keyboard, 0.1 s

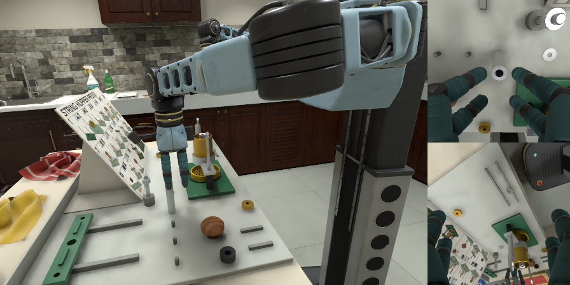R -31 127 974, -8 97 -25, 95 0 -31, 112, tips 18 -66 131, 19 66 131, -19 66 131, -19 -66 131. L -101 273 520, 0 100 0, -21 0 98, 26, tips 19 22 131, 19 -21 131, -19 -21 131, -19 21 131. Base. Camera 377, -1 34 94, 100 4 0

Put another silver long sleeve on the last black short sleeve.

L> f2 x5
